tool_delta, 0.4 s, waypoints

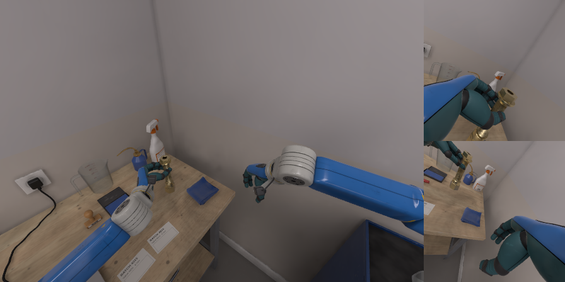R 137 438 365, 0 100 -1, -31 0 95, 50, tips 15 15 124, 21 79 125, 4 79 125. L -174 422 458, 54 30 79, 82 2 -57, 17, tips 16 -29 124, 23 -61 126, 5 -62 125. Base. Head -3 33. Camera 740, 0 55 84, 100 0 0

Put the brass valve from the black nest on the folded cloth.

R500499500500500500501t500500500i500500500m500500500 L514491527466497511485t505468487i498518493m500513494 B500500500 E501500
